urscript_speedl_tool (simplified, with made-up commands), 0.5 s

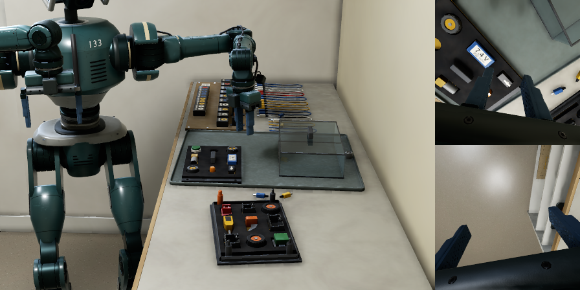R -397 503 1432, 0 100 0, 97 0 23, 110. L 82 635 1732, 6 100 -1, 57 -4 -82, 40. Base. Camera 772, 0 37 93, 100 0 0

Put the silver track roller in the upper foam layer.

right: speedl(in_tool([0.000, 0.000, 0.000, 0.00, 0.00, 0.00]), a=5)
right: rq_move(0)
left: speedl(in_tool([0.164, 0.067, 0.010, -0.09, 0.05, -1.45]), a=5)
left: rq_move(163)
set_base([0.000, 0.000, 0.000])
